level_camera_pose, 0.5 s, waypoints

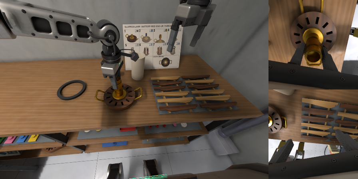R 191 151 372, 0 100 0, 91 0 41, 110. L -82 299 313, 0 100 0, -20 0 -98, 41. Base. Head -5 48. Camera 423, 0 74 67, 100 0 0
R548538343500600500591500541110 L480575328500600500480500402041 B500500500 E500500

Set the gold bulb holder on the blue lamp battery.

L480577328500600500480500402031
